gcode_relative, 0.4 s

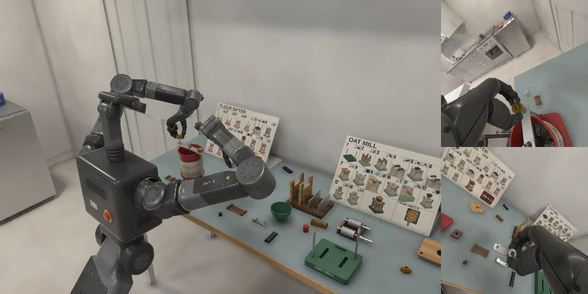R 395 -200 282, 0 0 -100, 100 -4 0, 15, tips 15 32 124, 24 63 125, 6 62 124, -10 43 56, -22 42 51. L 446 197 271, 0 1 -100, 32 -95 -1, 20, tips 14 -27 124, 23 -62 126, 6 -62 125, -10 -43 56, -22 -42 51. Base. Camera -492 -1056 991, 62 64 -46, 70 -71 -6

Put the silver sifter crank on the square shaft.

T1 G91 G1 X0.3 Y-0.1 Z-0.1 A0.0 B0.0 C0.0 S0.2
T1 M100 (middle) -0.8 0.5 1.4
T2 G91 G1 X0.0 Y0.2 Z-6.1 A-0.2 B-0.3 C0.6 S5.1
